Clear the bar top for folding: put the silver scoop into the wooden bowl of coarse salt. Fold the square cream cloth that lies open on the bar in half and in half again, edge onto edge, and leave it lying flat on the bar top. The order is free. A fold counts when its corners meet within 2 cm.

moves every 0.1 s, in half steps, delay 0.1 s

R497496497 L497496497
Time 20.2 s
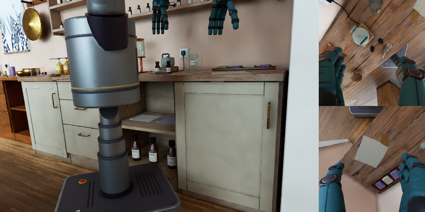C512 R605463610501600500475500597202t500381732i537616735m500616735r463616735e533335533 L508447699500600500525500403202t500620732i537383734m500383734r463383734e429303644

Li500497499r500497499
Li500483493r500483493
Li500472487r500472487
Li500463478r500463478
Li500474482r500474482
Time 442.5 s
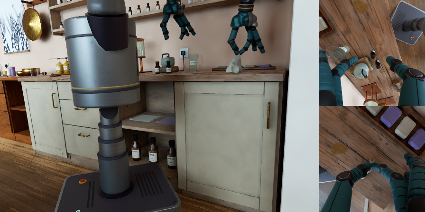C512 R632499616499595530599497512000t500485733i537624732m500511734r463639727e556368525 L529464667501600501418501443104t500568732i537340710m500435734r463336707e448303638

R526532515492506493500
R524530517492504493500
R523528513492504493500
R520526514494504493500
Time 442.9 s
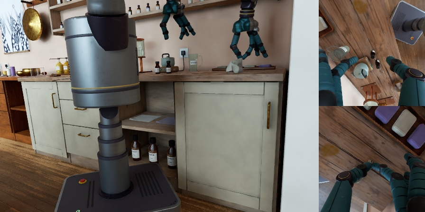C512 R638507620502597524600496509000t500485733i537624732m500511734r463639727e556377535 L529464667501600501418501443104t500568732i537340710m500435734r463336707e448303638

R519524512494504493500
R519524510495504495500
R517524513495504495500
R519526510495504495500
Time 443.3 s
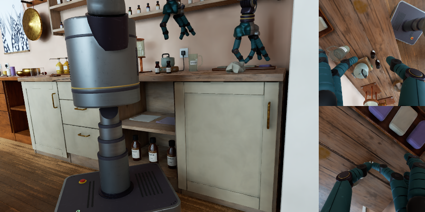C512 R641512622504598520600495507000t500485733i537624732m500511734r463639727e556384541 L529464667501600501418501443104t500568732i537340710m500435734r463336707e448303638

R519526510495504495500
R517522511495504495500
R514518509495502495500
R507508505497502495500
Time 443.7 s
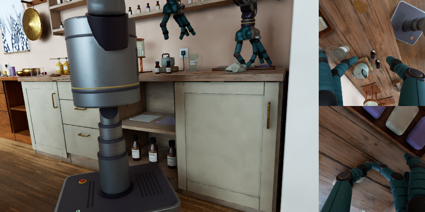C512 R646519625506599515600493504000t500485733i537624732m500511734r463639727e554398550 L529464667501600501418501443104t500568732i537340710m500435734r463336707e448303638

hold
R497496497
hold
hold
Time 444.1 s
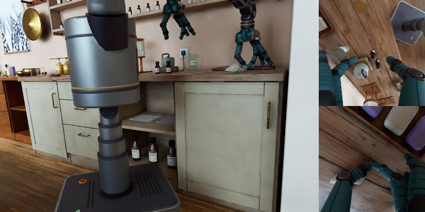C512 R647520626508599514600492503000t500485733i537624732m500511734r463639727e554398551 L529464667501600501418501443104t500568732i537340710m500435734r463336707e448303638

hold
hold
hold
hold
R487474497505496503500
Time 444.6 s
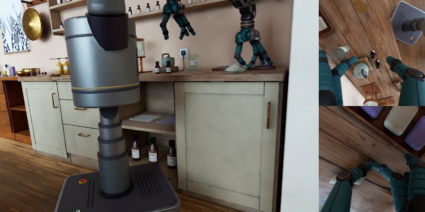C512 R647520626508599514600491503000t500485733i537624732m500511734r463639727e554398551 L529464667501600500418501443104t500568732i537340710m500435734r463336707e448303638

R477454497507492505500
R474440495507490505500
R470442496508490507500
R469446497508492508500
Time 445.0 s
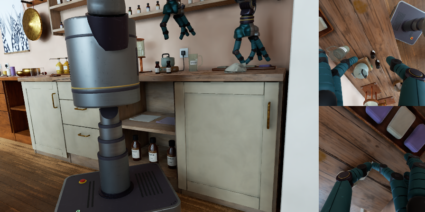C512 R642510626504598520599494509000t500485733i537624732m500511734r463639727e555385544 L529464667500600500418501443104t500568732i537340710m500435734r463336707e449303638

R467450497508490508500
R463452500508490507500e506476470
R461454500508492507500
R457458501508492508500
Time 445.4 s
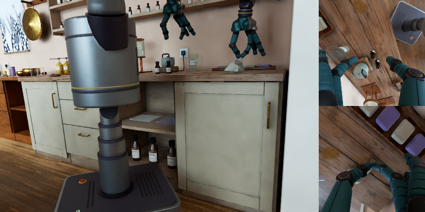C512 R635502626500597525599496515000t500485733i537624732m500511734r463639727e555377538 L529464667500600500418501443104t500568732i537340710m500435734r463336707e449303638

R457462501508490508500
R463464500508492507500
R471468498506494507500
R481480498503496505500
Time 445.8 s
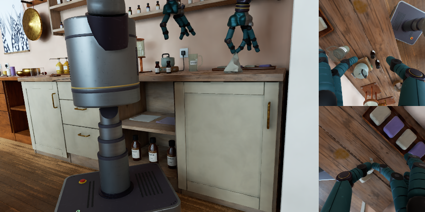C512 R627494627496595530598498521000t500485733i537624732m500511734r463639727e555369531 L529464667500600500418501443104t500568732i537340710m500435734r463336707e449303638

hold
hold
hold
hold
